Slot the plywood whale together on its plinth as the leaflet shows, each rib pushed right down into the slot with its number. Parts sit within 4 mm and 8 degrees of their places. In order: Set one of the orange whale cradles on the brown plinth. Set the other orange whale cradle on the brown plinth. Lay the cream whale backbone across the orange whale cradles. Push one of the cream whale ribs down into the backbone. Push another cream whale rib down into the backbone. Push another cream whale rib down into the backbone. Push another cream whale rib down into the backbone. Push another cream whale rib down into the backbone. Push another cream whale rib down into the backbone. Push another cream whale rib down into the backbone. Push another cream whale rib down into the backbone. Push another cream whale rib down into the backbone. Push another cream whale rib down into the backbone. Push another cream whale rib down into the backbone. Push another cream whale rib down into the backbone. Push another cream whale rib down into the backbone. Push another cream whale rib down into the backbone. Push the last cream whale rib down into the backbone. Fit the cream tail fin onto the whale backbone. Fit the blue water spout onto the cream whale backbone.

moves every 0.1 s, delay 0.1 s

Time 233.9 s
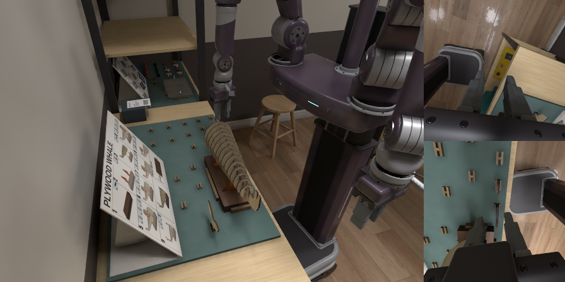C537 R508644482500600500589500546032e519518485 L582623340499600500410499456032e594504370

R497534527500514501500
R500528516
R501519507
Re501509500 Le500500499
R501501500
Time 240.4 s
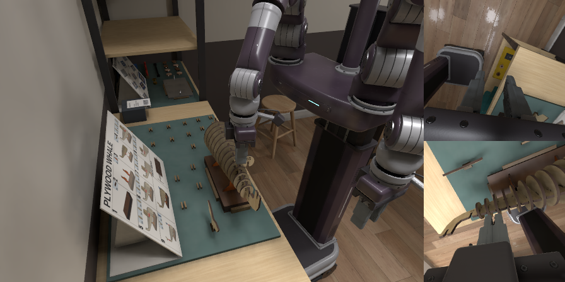C537 R519623387501600501487500599004e541522436 L583623340499600500410499456032e594504370

R504513473499491500500
R502515489498496500500
R501510498
R500504501499499501500
hold
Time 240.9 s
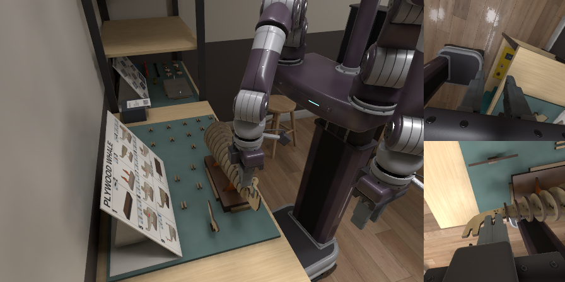C537 R521629374501600500473501596004e541534429 L583623340499600500410500456032e594504370

R501499501500500500500
R501500501500500500509
R500506502500500500500
R499513502
R498515502500500500509
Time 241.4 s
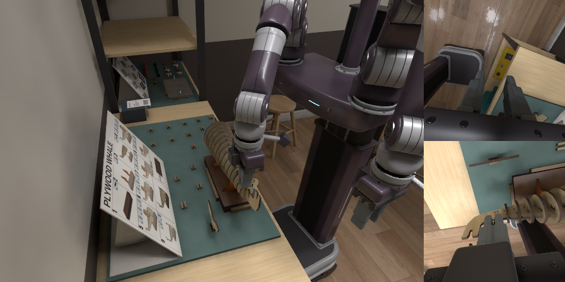C537 R521631374500600500472500596004e541535429 L583623340499600501410500456032e594504370

R499515502
R500518502
R501521502
R501518502
R501512501
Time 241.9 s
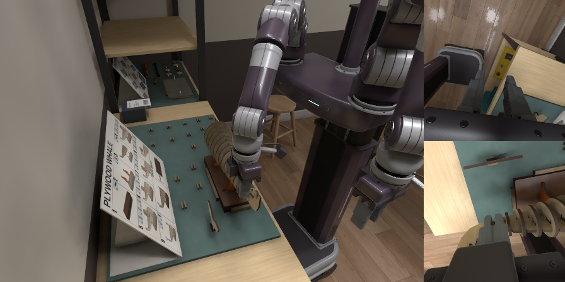C537 R520641375501600500472500596005e540542427 L583623340499600501410500456032e594504370

R500506501
hold
hold
hold
hold
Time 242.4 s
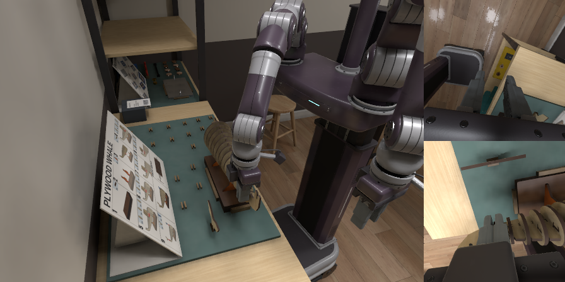C537 R520644375500600500472500596005e540545426 L583623340499600501410500456032e594504370

hold
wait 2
R500499502500500500514
R500499502500500500507
hold
hold
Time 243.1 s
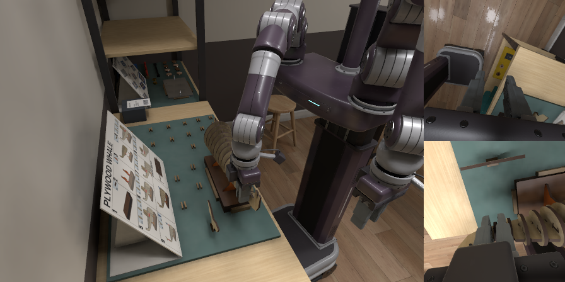C537 R520644375501600500472500596012e540545426 L583623340499600501410500456032e594504370

R501495501
R501489501
R501482501
R500476501
R501471502
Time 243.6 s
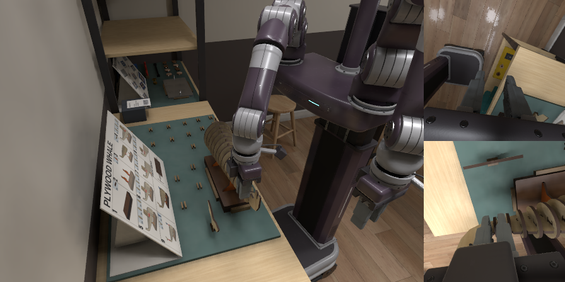C537 R520639375500600500472500596012e540542427 L583623340499600501410500456032e594504370

R501468502
R501468505500496500505 L496499504
R500470512500489500500 L487500507500501500500
R499478525500484500500 L474499513
R497489538501483500500 L462498518500502500500
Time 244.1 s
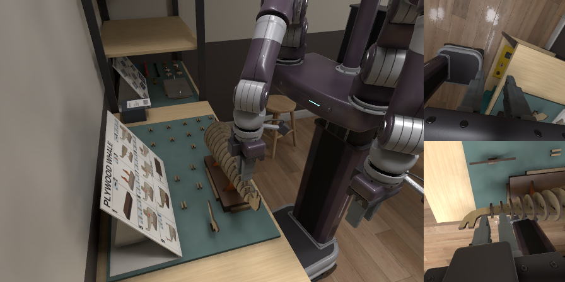C537 R520623378500600499462501593017e542529431 L579624342499600501410500456032e592504370

R497496548501482500500 L453498521500503500500
R496499553501481499500 L448499522500503501500
R497500554501480499505 L447499522500503501500
R497500554501480500500 L447498522500503501500
R497500554501480501500 L447498522500502501500
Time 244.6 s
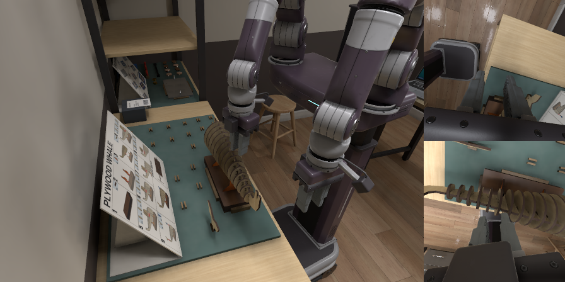C537 R518622403501600499433501574022e540515444 L553623352501600500408501461032e578505377

R496500554501480500500 L448499523500502501500
R495500554501480500500 L448501523500503501500
R495501555501480500500 L447503523500503501500
R496501554501481500503 L449509521500503501500
R497501554501481500500 L452519520501503501500
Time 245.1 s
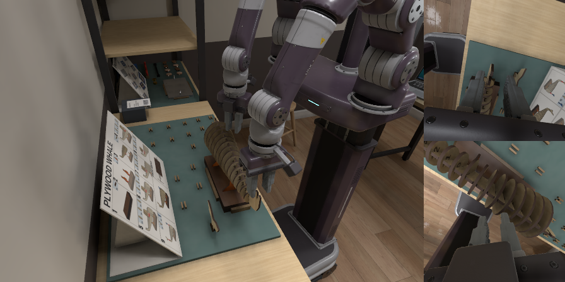C537 R516622431501600499411501545022e538506458 L525624364501600500406501465032e563511384

R498503553501480500500 L457529518501503502500
R498507551501480500500 L462538517500503502500
R498513546501481501504 L466542514500503501500
R499520541501480501500 L468544512500503501500
R500529536501480500500 L475540509
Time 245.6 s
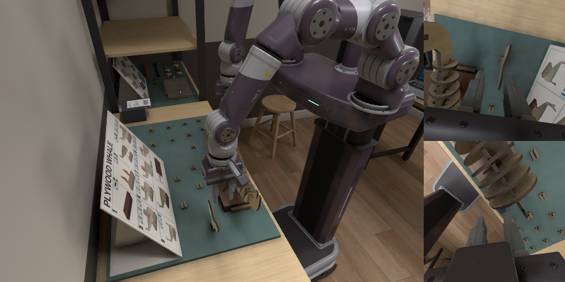C537 R514627457500600499401500511029e535503471 L504643372502600500404502471032e546529388

R500538530501480500500 L486533505
R500543526500481501503 L495521502
R500543524500482501500 L499508500
R500538518500485500500e476537503 L500501500
R500529509e486529501 Le499501500
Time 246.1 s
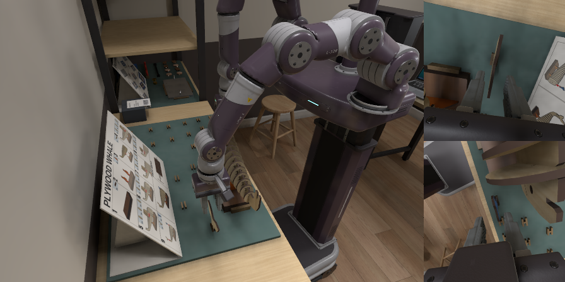C537 R514648471501600500403501477032e519519473 L498655374501600500404501472032e540544389

R500518503
R502508501500499501500
hold
hold
hold
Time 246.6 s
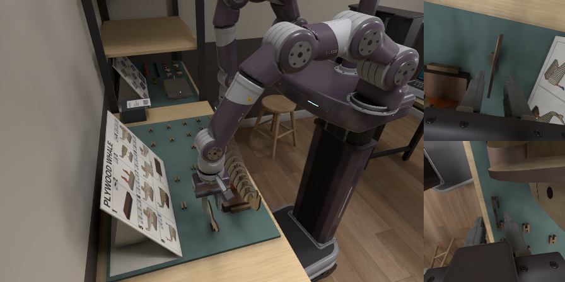C537 R513654473501600500404501472032e515527474 L498655374500600500404500472032e540543388

hold
hold
R501500499
hold
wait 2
L502510500500501500494
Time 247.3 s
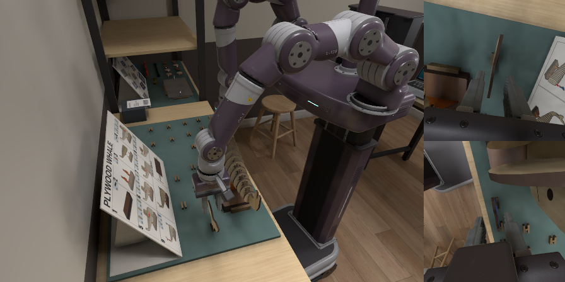C537 R513654472501600500404501472032e515527473 L498655374500600500404500472032e540544388

L503521500500501500490
L503525499
L503521499
R501499500 L502511499
L502503500
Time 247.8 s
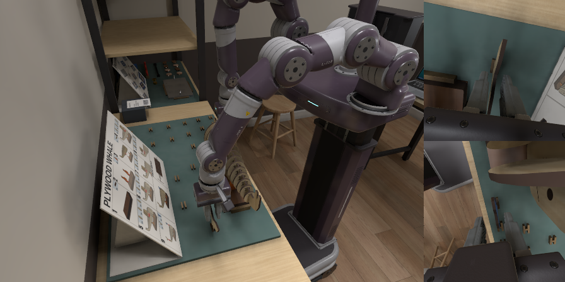C537 R513654472501600500404501472032e515527473 L499665374501600500404501472022e538551388

hold
L501499501500500501478
hold
hold
hold
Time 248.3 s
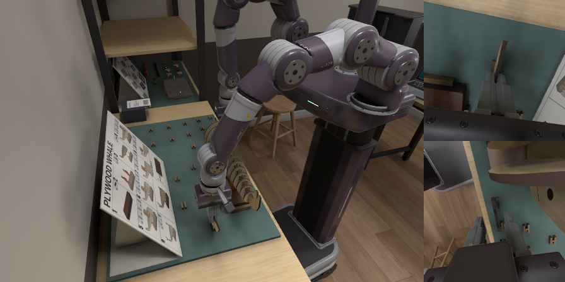C537 R513654472501600500404501472032e515527473 L499666374500600500404500472004e538552387

hold
hold
L501494500
L501489501
L501482501
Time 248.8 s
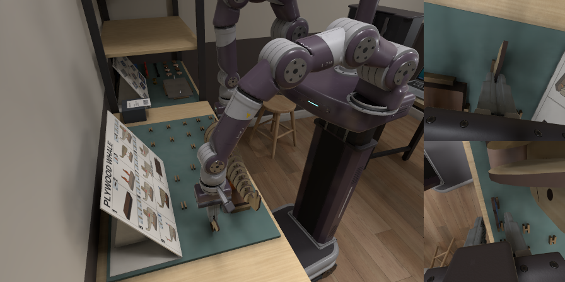C537 R513654472501600500404501472032e515527473 L499664374500600500404500472004e538551387

L501476500
L501476500
L501479500
L501487500
L501495500
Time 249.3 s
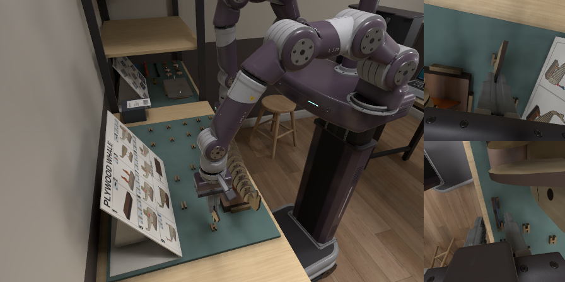C537 R513654472501600500404501472032e515527473 L499653374499600500404499472004e540542388

hold
hold
L503495500500497500500
L505490500500493500500
L507485499500487500500
L509482498500483500500
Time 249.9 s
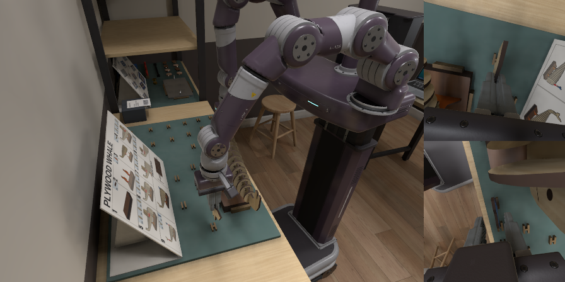C537 R513654472501600500404501472032e515527473 L500651374500600500405500468004e541539388

L510479497500481499500
L511478497500481499500
L511479497500481500500
L510478497500480500500
L510478496500480499500
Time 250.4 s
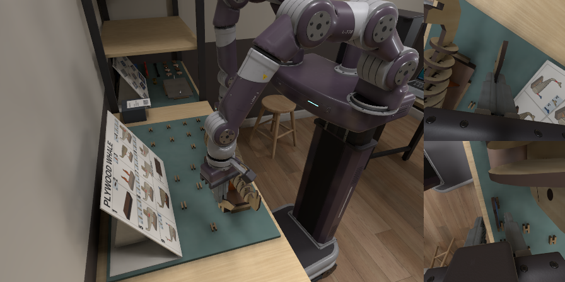C537 R513654472501600500404501472032e515527473 L505641372499600500422499438004e546529388

L510478496500480499500
L511479496500480500500
L511479497500481500500
L511479497501481499500
L511478497500480499500
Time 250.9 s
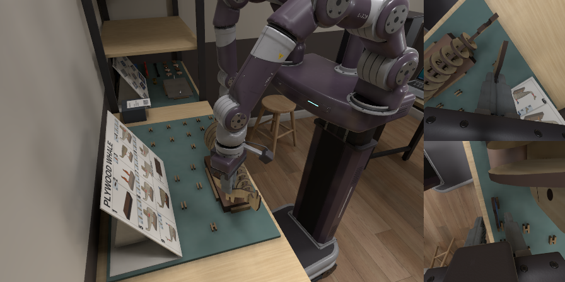C537 R513654472501600500404501472032e515527473 L510630370499600500450499414004e552520388

L511479497500480500500
L510481497500482500500
L509484497500484500500
L509487497500487499500
L511488496500487499500
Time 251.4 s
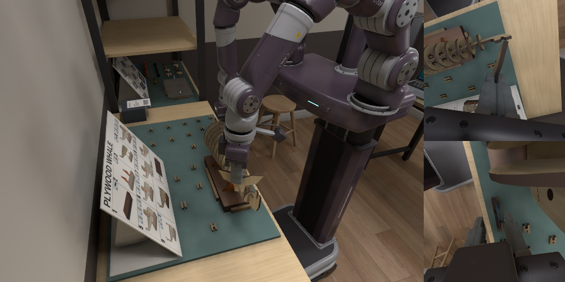C537 R513654472501600500404501472032e515527473 L515620368499600500482500402004e558512389

L512487495500485500500
L516488495500483500500
L519489495500481500500
L519492495500482500500
L516496495500484499500
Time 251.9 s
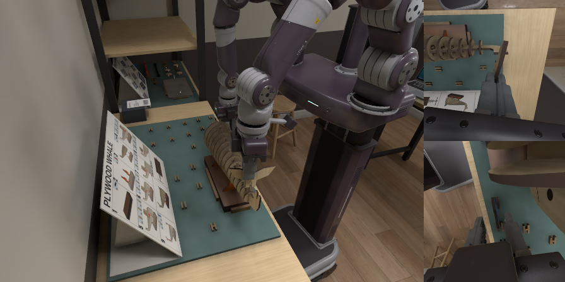C537 R513654472501600500404501472032e515527473 L522614366500600500511500401004e564506388

L511503497500490499500
L507509499500496500500
L503507500500499500500
hold
L501499501
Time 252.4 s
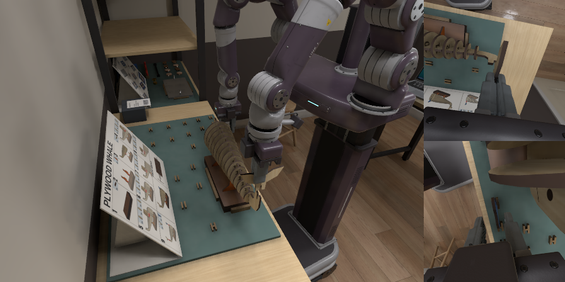C537 R513654472501600500404501472032e515527473 L527616364500600500527500404004e566506387

hold
hold
hold
L500506500500500500509
L499512500
